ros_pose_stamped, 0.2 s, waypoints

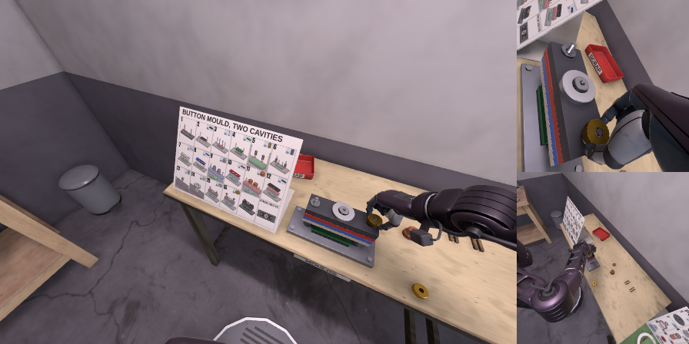R 461 -128 149, 1 0 -100, 73 69 0, 14, tips 13 21 104, 13 59 105, 6 37 56, -8 34 51, -18 33 46. Base. Camera 124 31 565, 63 30 -72, 43 -90 0
pose: {position: {x: 0.4610, y: -0.1278, z: 0.1494}, orientation: {x: 0.395, y: 0.919, z: 0.001, w: 0.002}}
gripper: {position: 0.0139}
thumb: {thumb_x: 0.0128, thumb_y: 0.0211, thumb_z: 0.1043}
index: {index_x: 0.0128, index_y: 0.0588, index_z: 0.1051}
middle: {middle_x: 0.0057, middle_y: 0.0366, middle_z: 0.0564}
ring: {ring_x: -0.0080, ring_y: 0.0340, ring_z: 0.0512}
little: {little_x: -0.0178, little_y: 0.0334, little_z: 0.0463}
base: {forward: 0.0000, left: 0.0000, turn_left: 0.000}

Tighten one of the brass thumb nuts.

pose: {position: {x: 0.4608, y: -0.1271, z: 0.1500}, orientation: {x: 0.399, y: 0.917, z: 0.001, w: 0.002}}
gripper: {position: 0.0002}
thumb: {thumb_x: 0.0146, thumb_y: 0.0410, thumb_z: 0.0981}
index: {index_x: 0.0156, index_y: 0.0381, index_z: 0.0985}
middle: {middle_x: 0.0057, middle_y: 0.0366, middle_z: 0.0541}
ring: {ring_x: -0.0080, ring_y: 0.0340, ring_z: 0.0489}
little: {little_x: -0.0179, little_y: 0.0344, little_z: 0.0440}
base: {forward: -0.0002, left: -0.0001, turn_left: 0.000}
